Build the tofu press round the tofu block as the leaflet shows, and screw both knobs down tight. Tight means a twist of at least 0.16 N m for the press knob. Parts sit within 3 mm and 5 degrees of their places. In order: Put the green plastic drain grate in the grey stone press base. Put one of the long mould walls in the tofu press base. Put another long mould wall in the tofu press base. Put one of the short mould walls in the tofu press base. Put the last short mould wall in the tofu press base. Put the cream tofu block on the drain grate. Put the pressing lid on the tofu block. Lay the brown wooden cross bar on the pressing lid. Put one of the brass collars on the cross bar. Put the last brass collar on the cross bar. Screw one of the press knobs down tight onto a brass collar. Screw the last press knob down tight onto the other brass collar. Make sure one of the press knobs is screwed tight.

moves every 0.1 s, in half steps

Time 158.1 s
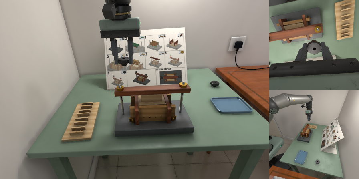C530 R487542366501600500400501505035e567490322

R478502472500474500500
R480504479500478500500
R487504487500486500500
R492502492500492502500
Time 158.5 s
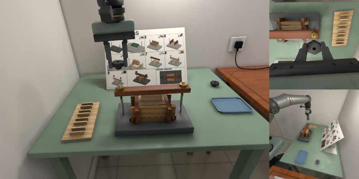C530 R483542362501600500400501491035e565491322

hold
R498500500
hold
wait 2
R500504498
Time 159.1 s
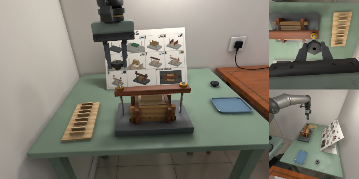C530 R483542362501600500401501490035e565491322

R501510496500500498500
R501518496
R501526496
R500530498
